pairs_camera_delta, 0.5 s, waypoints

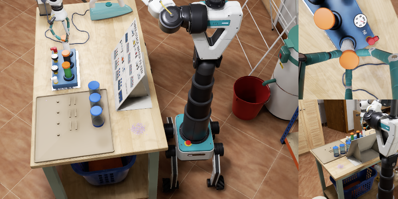R -468 -340 2045, -1 62 78, -61 -62 49, 37, tips 0 -21 199, 21 13 199, -24 15 199. Base. Camera 2414, 1 -62 -78

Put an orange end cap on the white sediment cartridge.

position x=+1 y=+4 z=-2 rotation rx=-0.1 ry=+0.0 rz=-0.1 grip=-15 thumb thumb_x=+0 thumb_y=+8 thumb_z=-2 index index_x=-13 index_y=-7 index_z=-4 middle middle_x=+13 middle_y=-6 middle_z=-3 | base forward=+0 left=+0 turn_left=+0.0
